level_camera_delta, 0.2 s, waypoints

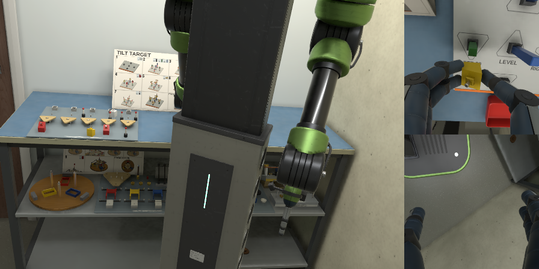R 396 751 1001, 7 98 19, 35 -20 91, 126, tips 0 -75 146, 12 74 147, -12 74 147. L 130 539 1614, 0 100 0, 99 0 12, 19, tips 0 18 145, 12 -19 146, -12 -18 146. Base. Camera 1509, 5 42 91, 99 -12 0

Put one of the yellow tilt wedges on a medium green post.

R500500500501500499500i500500500m500500500 L500502506500500500485t500489496i500510496m500510496 B500500500
